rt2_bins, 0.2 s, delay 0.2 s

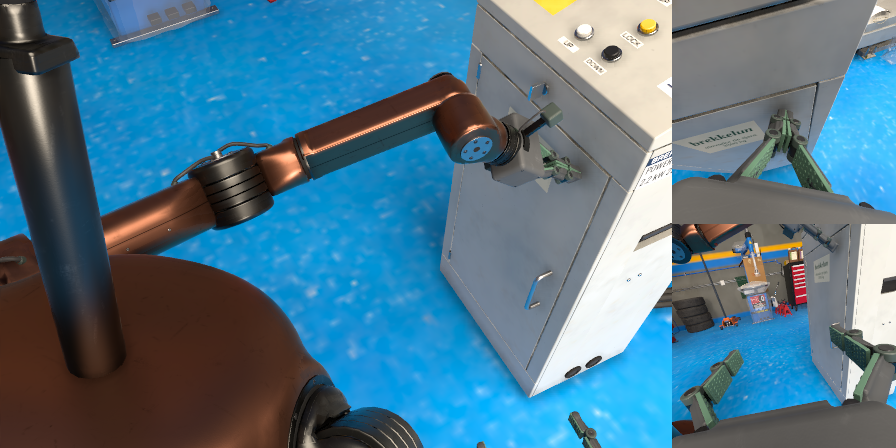R 353 -441 591, 85 52 -7, 52 -85 9, 138. L 740 -440 764, 44 -65 -62, -90 -30 -33, 0. Camera -35 -305 1523, 59 22 -78, 29 -96 -5

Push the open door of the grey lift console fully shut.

0 128 128 128 128 128 128 0 107 156 128 128 127 128 181
